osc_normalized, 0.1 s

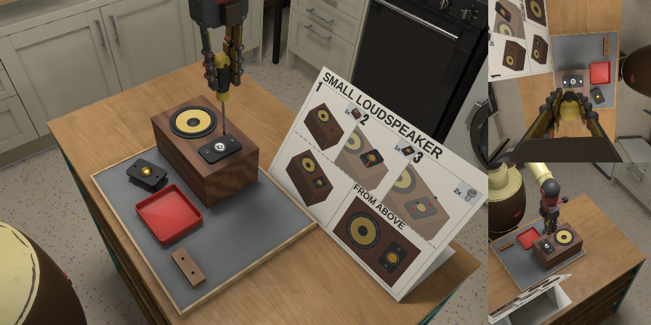R 602 -151 323, 0 0 -100, -97 26 0, 30. Camera 120 -608 803, 52 43 -74, 64 -77 0

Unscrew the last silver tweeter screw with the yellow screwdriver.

[0.018, 0.000, 0.002, 0.006, 0.005, -0.294, 0.68]
